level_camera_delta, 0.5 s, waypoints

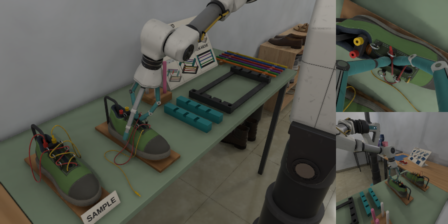R -95 501 741, -24 97 9, 67 23 -70, 74, tips 0 -9 200, 7 4 200, -98 57 192. Camera 1419, 0 54 84, 100 -1 0

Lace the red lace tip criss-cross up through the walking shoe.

R498501506506523498499t500500500i501500500m500500500
